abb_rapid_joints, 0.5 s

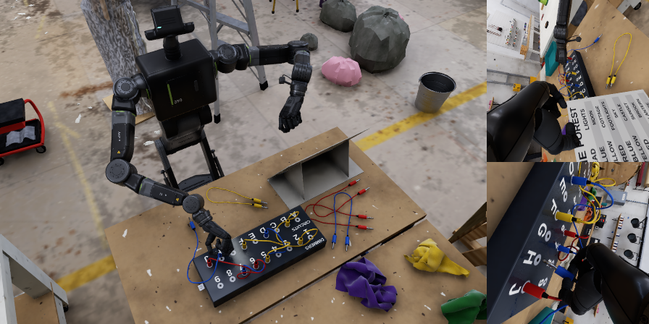R joints 59 28 -73 74 13 -37 -11, 682 -166 121, 71 -45 -54, 50 87 -8, 1, tips 19 37 106, 18 61 107, 6 45 63, -11 43 56, -22 42 51. L joints 64 77 -46 115 100 -66 -48, 433 301 334, 42 10 -90, -25 97 -1, 16, tips 17 -25 106, 17 -69 108, 7 -44 74, -10 -40 66, -21 -39 59. Torso joints 382. Base. Camera 1244 -332 1365, -57 29 -77, 48 88 -3
T_ROB_R: MoveAbsJ [58.6,28.4,-73.2,73.6,12.8,-37.4,-11.4], vmax, fine, tool0;
T_ROB_R: g_MoveTo 1.0;
T_ROB_R: Set_thumb [19.2,36.7,105.7];
T_ROB_R: Set_index [18.3,60.8,107.2];
T_ROB_R: Set_middle [6.1,44.6,62.9];
T_ROB_R: Set_ring [-10.5,42.6,55.6];
T_ROB_R: Set_little [-22.0,41.9,50.7];
T_ROB_L: MoveAbsJ [64.4,76.8,-46.4,115.1,99.8,-65.6,-47.8], vmax, fine, tool0;
T_ROB_L: g_MoveTo 16.3;
T_ROB_L: Set_thumb [16.9,-25.1,106.1];
T_ROB_L: Set_index [17.0,-69.1,107.7];
T_ROB_L: Set_middle [6.6,-43.7,73.8];
T_ROB_L: Set_ring [-9.8,-40.3,66.3];
T_ROB_L: Set_little [-20.9,-39.3,59.3];
Set_torso [382.2];
Set_base [0.0,0.0,0.0];

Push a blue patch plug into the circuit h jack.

T_ROB_R: MoveAbsJ [56.9,27.5,-73.0,72.5,8.3,-37.0,-10.2], vmax, fine, tool0;
T_ROB_R: g_MoveTo 0.0;
T_ROB_R: Set_thumb [21.5,52.6,96.5];
T_ROB_R: Set_index [21.0,45.8,98.1];
T_ROB_R: Set_middle [6.1,44.3,63.0];
T_ROB_R: Set_ring [-10.7,42.9,55.3];
T_ROB_R: Set_little [-21.6,41.8,50.7];
T_ROB_L: g_MoveTo 16.4;
T_ROB_L: Set_thumb [17.0,-24.2,106.8];
T_ROB_L: Set_index [16.9,-69.0,107.7];
T_ROB_L: Set_ring [-9.9,-40.5,65.5];
T_ROB_L: Set_little [-20.7,-39.3,59.4];
Set_base [0.2,-0.1,0.0];
